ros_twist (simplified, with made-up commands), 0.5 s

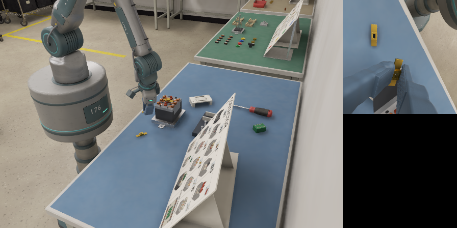R 411 49 98, -24 20 -95, -70 64 31, 10. Base. Camera 1017 -691 732, -45 69 -57, 84 54 -2

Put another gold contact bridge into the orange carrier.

twist: {linear: {x: 0.064, y: 0.143, z: 0.068}, angular: {x: 0.02, y: -0.01, z: -1.19}}
gripper: {position: 0.000}
cmd_vel: {linear: {x: 0.000, y: 0.000}, angular: {z: 0.000}}
